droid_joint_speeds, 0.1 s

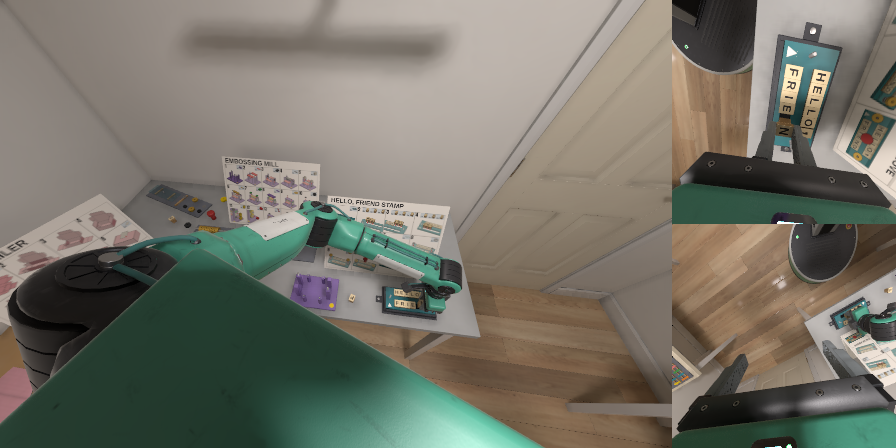R joints 48 77 -25 127 -83 114 -134, 407 -411 494, 0 0 -100, 0 100 0, 110. L joints 56 3 -96 77 58 -76 11, 488 -97 69, 1 0 -100, 93 36 1, 23. Torso joints 841. Base. Head 29 52. Camera 121 33 825, 54 30 -78, 48 -88 0

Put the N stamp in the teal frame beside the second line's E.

[0.00, 0.00, 0.00, 0.00, 0.00, 0.00, 0.00, 0.00, -0.02, 0.01, 0.01, -0.04, 0.03, 0.03, -0.06, 1.00, 0.000, 0.000, 0.000, 0.00, 0.00, 0.00]
